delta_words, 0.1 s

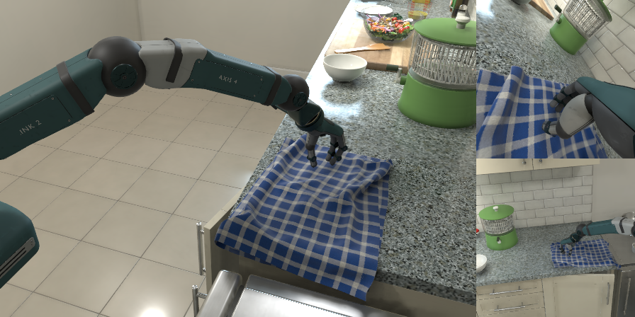R 210 588 894, 0 100 1, 91 -1 41, 31, tips 15 24 124, 21 70 126, 4 70 125. Camera 1523, 0 55 84, 100 -1 0

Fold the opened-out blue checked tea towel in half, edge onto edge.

R left 1 down 7 open 1t500500500i500500500m500500500
